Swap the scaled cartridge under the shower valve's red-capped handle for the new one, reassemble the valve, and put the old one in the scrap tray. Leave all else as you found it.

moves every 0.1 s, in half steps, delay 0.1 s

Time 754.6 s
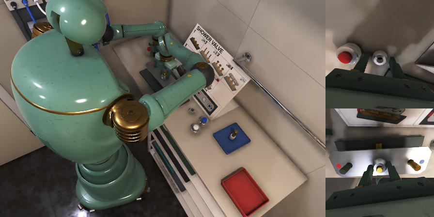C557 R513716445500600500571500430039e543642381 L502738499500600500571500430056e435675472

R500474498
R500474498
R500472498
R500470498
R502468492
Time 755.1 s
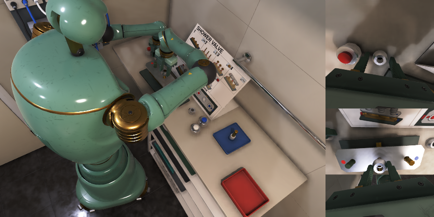C557 R513710444500600500571500430039e543639381 L502738499500600500571500430056e435675472

R507468484
R519478469
R526490451
R533498436
R539502428
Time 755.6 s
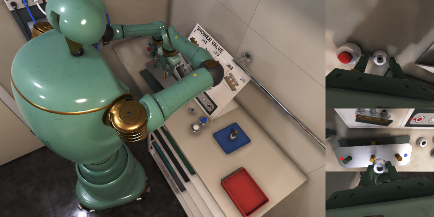C557 R517704436500600501571500430039e551634370 L502738499500600500571500430056e435675472

R541504424e543504428
R541504424
R541504424
R538502422
R538504422
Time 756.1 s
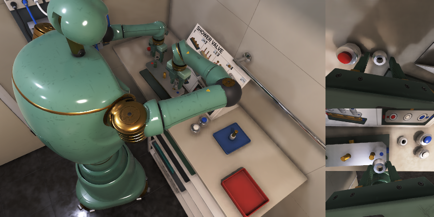C557 R528705417500600501571500430039e559634354 L502738499500600500571500430056e435676473

R539508426
R537518430
R535530438
R526544453
R515556469
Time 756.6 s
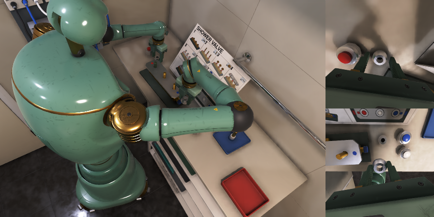C557 R539710396500600500571500430039e564637330 L502738499500600500571500430056e435676473

R507560486
R504562496
R500562498
R500558500
R500546500
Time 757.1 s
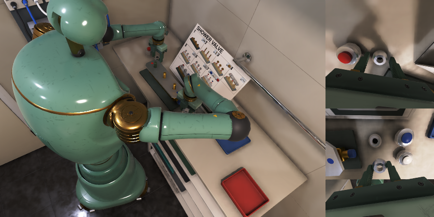C557 R540728393500600500571500430039e564645331 L502738499500600500571500430056e435676473

R500536498
R500524498
R500514500
R498512500
R498512500
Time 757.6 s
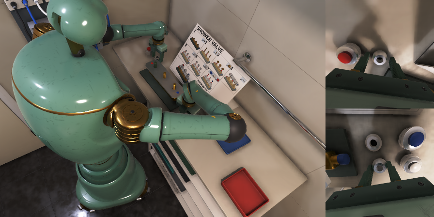C557 R541736393500600500571500430039e563649332 L502738499500600500571500430056e435676473

R500510500
R500508500
hold
R498500500
hold
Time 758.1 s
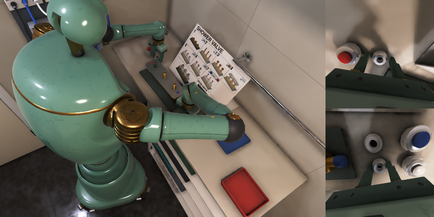C557 R541738393500600500571500430039e563650333 L502738499500600500571500430056e435676473

hold
R500500500500500500518
hold
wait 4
L498492500
L498484500
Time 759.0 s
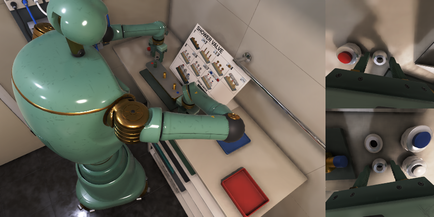C557 R541738393500600500571500430057e563651333 L502738499500600500571500430056e435676473

L500470500
L502458500500500500505
L500452500500504500500
L500448498500510500500
L498442498500520500500
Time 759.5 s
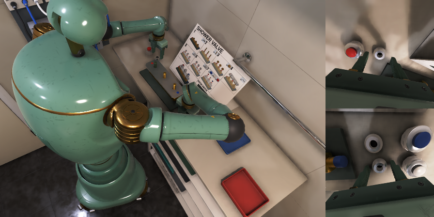C557 R541738393500600500571500430057e563651333 L502728499500600501570500428061e433672476

L498438498498528500507
L500438492498532500500
L501444486500534502504
L505456482500534502500
L507466476500532500504
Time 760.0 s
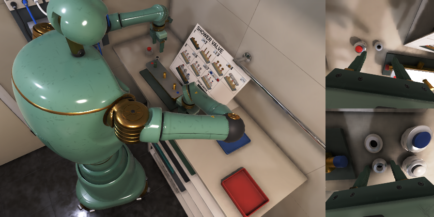C557 R541738393500600500571500430057e563651333 L502713498500600500549500413072e433667478

L507474470500532500500
L505480468500532500504
L506484464498532500500
L506488460500534502504
L508492456500534502500
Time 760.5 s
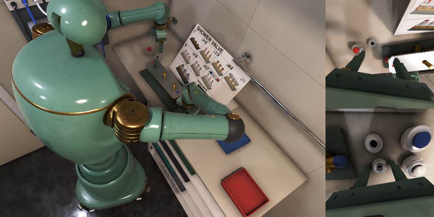C557 R541738393500600500571500430057e563651333 L504707489500600500520500402080e434665479

L510492455500532500503
L510492455500532500500
L506492456498532500504
L506492456498532500500
L508494454500534500504
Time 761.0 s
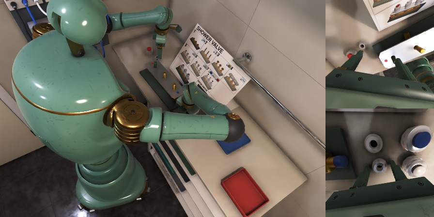C557 R541738393500600500571500430057e563651333 L507704476500600500485500401091e437666477

L508494454500534500500
L508494456500532500503
L508492456500532500500e517506485
L508490454500534500504
L508492456500532500500
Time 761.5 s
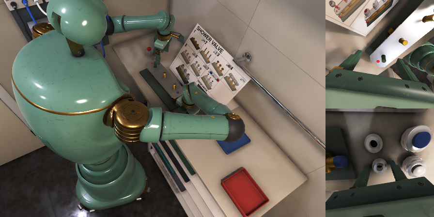C557 R541738394500600500571500430057e563650333 L510702463500600500454501411102e441667474

L508494456500532500504
L508494456498532500500
L508494456498534502503
L508496458500532500500
L506500462500528500500e514496489
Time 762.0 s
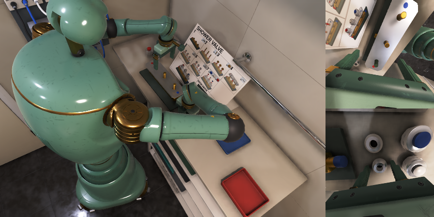C557 R541738393500600500571500430057e563650333 L512701451500600500428500431109e446667470

L505510474500522500500
L503518484500514500500
L502526490
L500528496
L498524498
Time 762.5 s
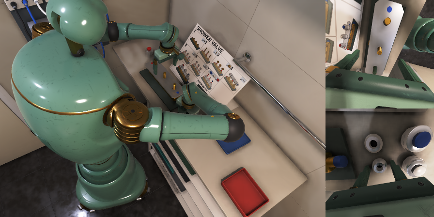C557 R541739393500600500571500430057e563650333 L514706445500600500419500442109e447670467

L498518500
L500508500
hold
hold
hold
L498504500
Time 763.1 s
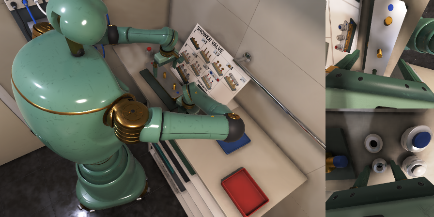C557 R541738393500600500571500430057e563650333 L514709445500600500419500442109e446672466

L500512500
L500518500
L500522500500500500497
L498526500
L498526500
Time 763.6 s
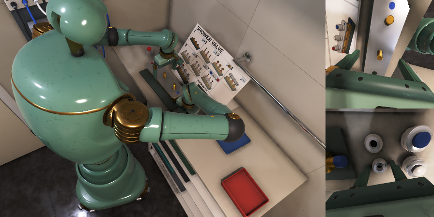C557 R541738393500600500571500430057e563650333 L514714445500600500419500442106e445676464

L500528500
L500528498500500500497
L498526498500500500507
L500524498
L500520498
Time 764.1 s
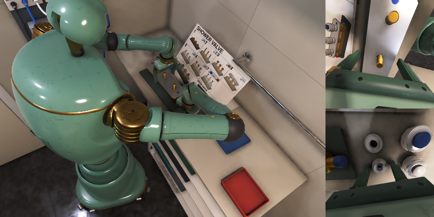C557 R541738393500600500571500430057e563650333 L514721445499600500419499442103e444680462

L500514498e496516490
L500506500
hold
hold
L500500500500500498460
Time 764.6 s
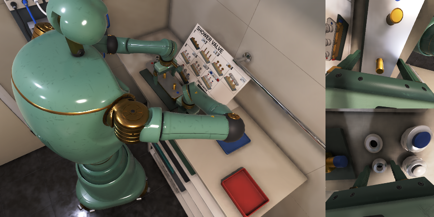C557 R541738393500600500571500430057e563650333 L514724445499600500419500442103e444683460

L500500500500500498460
L498498500500500500460
L498498498500500500490
L500498498500500500490
L500498500500500500490
hold
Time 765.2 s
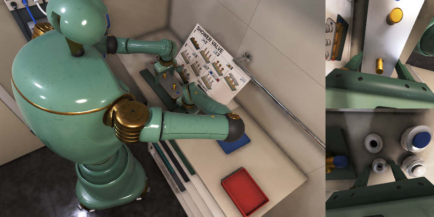C557 R541738393500600500571500430057e563650333 L514724445500600500419500442084e444683460

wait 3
L500496498
L500492498
L500490500
L498490500
L498492500
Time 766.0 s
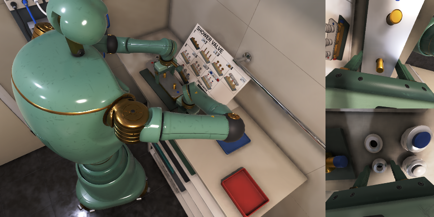C557 R541738393500600500571500430057e563650333 L514723445500600500419500442084e444682461

L498492500
L498492500
hold
hold
hold
L500492498
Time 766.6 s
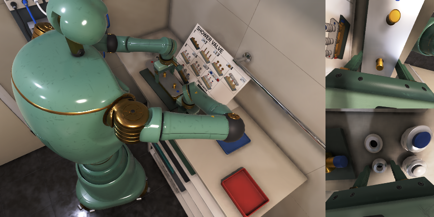C557 R541738393500600500571500430057e563650333 L514722445500600500419500442084e444682462

L498486498
L498480500
L500478500
L500478498
L500476498
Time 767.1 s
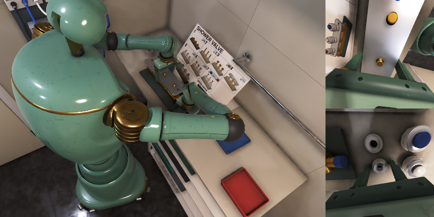C557 R541738393500600500571500430057e563650333 L514718445500600500419500442084e445679463

L500476498
L498476500
L500476500
L500476500
L498472502
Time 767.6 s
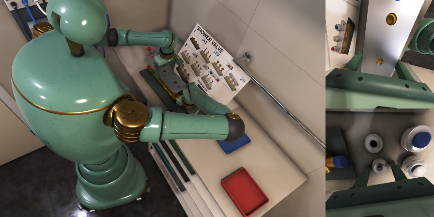C557 R541739393500600500571500430057e563650333 L514712445500600500419500442084e446674466

L496470504
L491474514500504500500
L485480527500510500500e489494515
L482486539500514500500
L480492547500514500500
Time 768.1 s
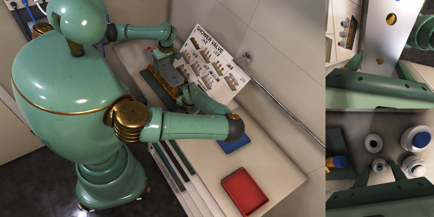C557 R541739393500600500571500430057e563650333 L511706451500600500415500447084e443671470

L478496551500514500500
L476496551502514502500
L476498549502516502500e473490521
L480496549500518500500
L484496545500520500500
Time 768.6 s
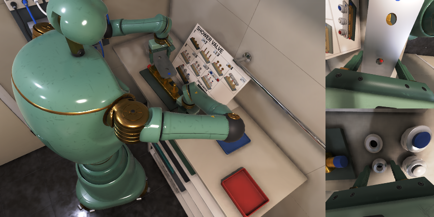C557 R541738393500600500571500430057e563650333 L505705465500600500408500461084e436670475

L486498539500524500500
L488498537500526500500
L488500539502526500500e486500509
L490498539502526500500e484494511
L490498539500526500500
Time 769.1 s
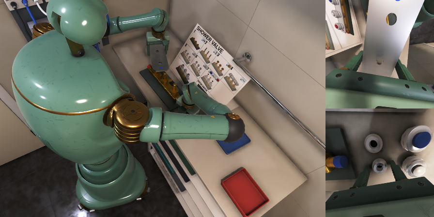C557 R541739393500600500571500430057e563650333 L502706475499600500401499483084e432671476

L490496539500526498500
L488498539500526498500
L488498537502526500500
L488500535502526500500
L488500535500528500500
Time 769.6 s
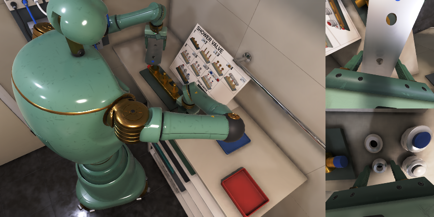C557 R541739394500600500571500430057e563650333 L499706486500600500401500512084e429672477

L488502537500528500500
L488504537502526500500
L486506535502526500500
L484506535500526500500
L484508537500526500500
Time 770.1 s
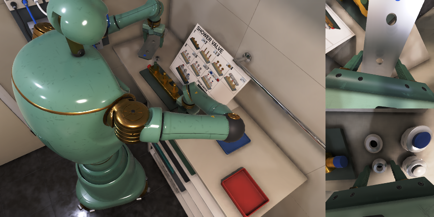C557 R541739393500600500571500430057e563650333 L495708497500600500408500538084e428674477

L482512539502526500500
L480514537502526500500
L480516535500526500500
L480516535500526500500
L481516533500524500500
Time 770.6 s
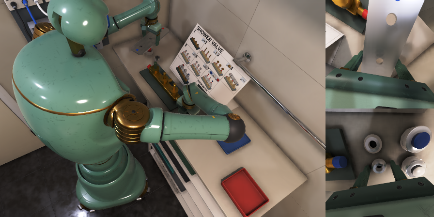C557 R541739393500600500571500430057e563650333 L491712507500600500421500561084e427675477

R496496500 L481514529500520500500
L485510521502512498500
L489506513502506500500
L488502507500504500500
hold
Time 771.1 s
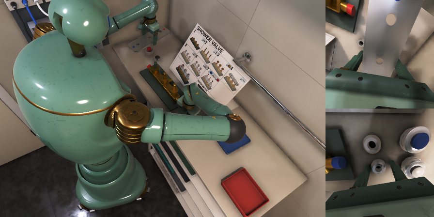C557 R541739393500600500571500430057e563650333 L490715511500600501429499570084e427676477

L490500502
hold
hold
R494490502
R494484502
R494470500
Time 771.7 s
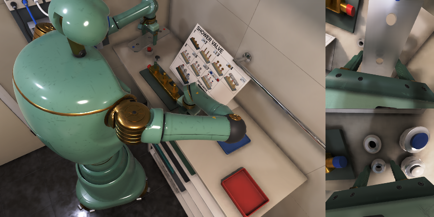C557 R541737393500600500571500430057e563650333 L490715511500600501429499570084e427676477

R494458500
R494446502
R494436504500500500505 L490500504
R492426508
R491420512
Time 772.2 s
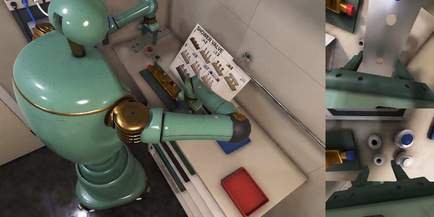C557 R541724393500600501571501430062e564644330 L489715511500600501429499570084e427676477

R483422525
R474430539
R463446556
R455464566
R451480572
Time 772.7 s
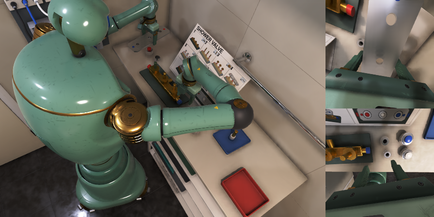C557 R535706405500600500571501430062e563634341 L489715511500600501429499570084e427676477

R451490574
R451494572
R451496572500500498505
R449496572
R447494574
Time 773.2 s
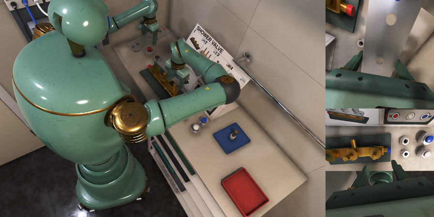C557 R523705425500600500571500430067e555634363 L489715511500600501429499570084e427676477

R451494576502500500497
R453496576
R453498576
R453496574
R453496574
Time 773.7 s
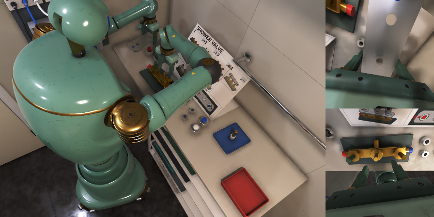C557 R511704445500600500571500430064e542635382 L489715511500600501429499570084e427676477

R455496572
R459498564502498498505
R464500554
R474512539
R481524527500500500497
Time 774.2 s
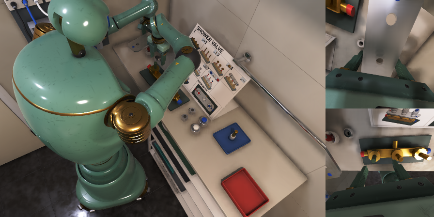C557 R502704461500600500572500430069e527637395 L489715511500600501429499570084e427676477

R489530517
R492530510
R492532506
R492532502
R494524502
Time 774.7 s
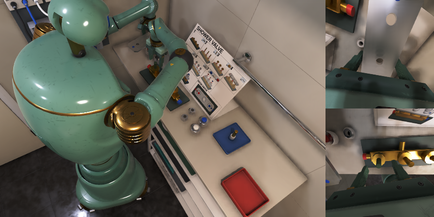C557 R500713463499600500572500430066e523643396 L489715511500600501429499570084e427676477

R494514504
R494508502
hold
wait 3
R492498502
R490498504
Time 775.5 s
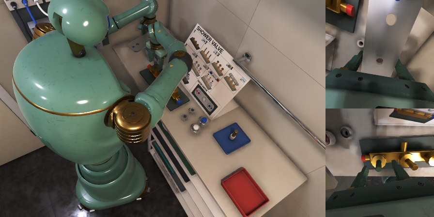C557 R500716463500600500572500430066e523644397 L489715511500600501429499570084e427676477

R488498507
hold
hold
L494500504
L498500504
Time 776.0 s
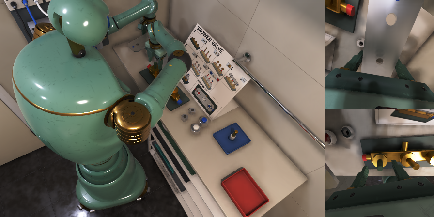C557 R500715463500600500572500430066e522644397 L490715511500600501429499570084e427676477

L504500502
L510498500
L514496497
L516496497
L514498497
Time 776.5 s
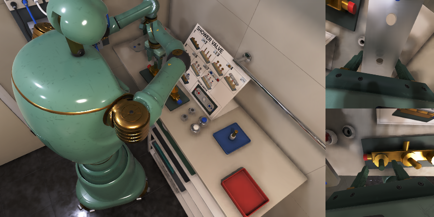C557 R499715464500600500572500430066e522644397 L492715511500600500428500570084e431674476

L512498499
L506496500
hold
hold
hold
R500504498
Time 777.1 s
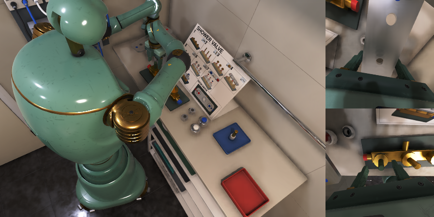C557 R499715464500600500572500430066e522644397 L494715511500600500429500570084e433673475

R500510498
R500514498
R498518500
R498520500
R498522498500500500503e498522498
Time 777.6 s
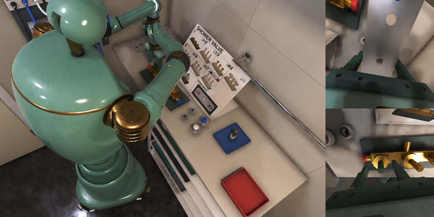C557 R499719464500600500572500430066e521647397 L494715511500600500429500570084e433673475

R500522498
R500520500502500500495
R500516500
R500512498
hold
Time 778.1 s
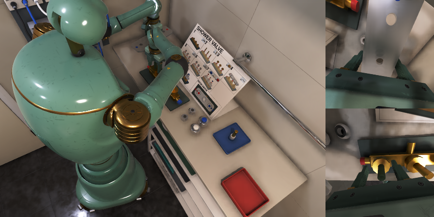C557 R499725464500600500572500430064e521651397 L494715511500600500429500570084e433673475

hold
hold
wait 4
R502500498
R504500496
hold
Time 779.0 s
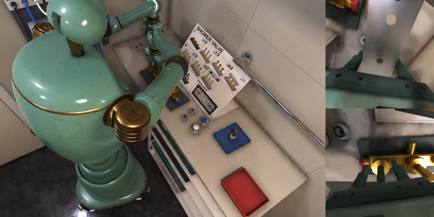C557 R500726463500600500572500430064e521651397 L494715511500600500429500570084e433673475

R502498498
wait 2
R498498498500500500460
R498498498500500500460
R500498500500500500460
R500498500500500500490
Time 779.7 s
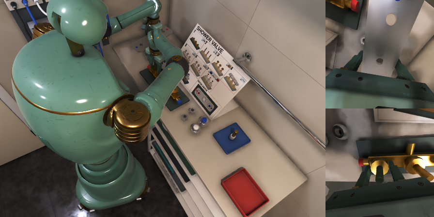C557 R500725463500600500572500430047e522651397 L494715511500600500429500570084e433673475

R500498500500500498490
R500498500500500498490
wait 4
R500496500
R498494500
R498490500
R498488500
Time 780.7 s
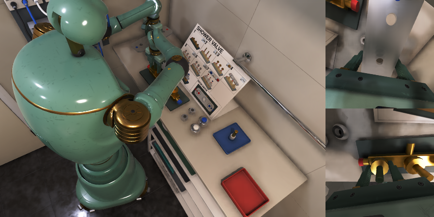C557 R500725463500600500572500430047e522651397 L494715511500600500429500570084e433673475

hold
hold
R498488500500490500500
R498488500500480500500
R498490500502474500500
R498492500502470500500
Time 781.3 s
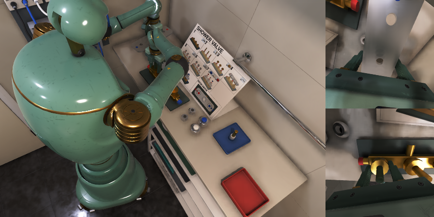C557 R500725463500600500578500438047e521650397 L494715511500600500429500570084e433673475

R498492500500470500500
R498494500500470500500
R498494500500472500500
R498496500500476500500
R498496500502484500500
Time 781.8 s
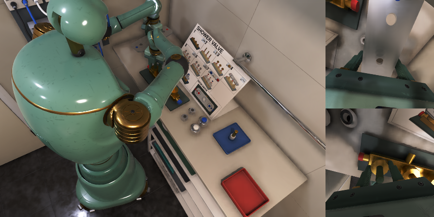C557 R500725463500600500592500460047e521650397 L494715511500600500429500570084e433673475

hold
hold
R496496500500500500514
hold
R498498498
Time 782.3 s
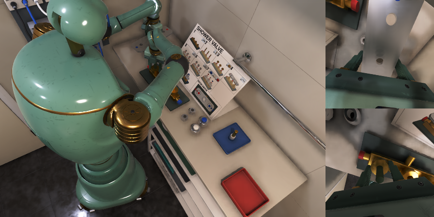C557 R500725463500600500594500465061e521649397 L494715511500600500429500570084e433673475

hold
hold
R500502498500510500500
R500504500500524500500
R500502500500532500500
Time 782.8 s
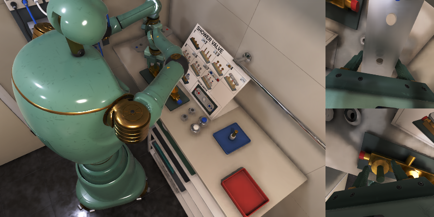C557 R500725463500600500591500459061e521650397 L494715511500600500429500570084e433673475

R500498500500540500500
R500498498500556500500
R500498498500572500500
R500498498500586500500
R500498498500596500500e504514496
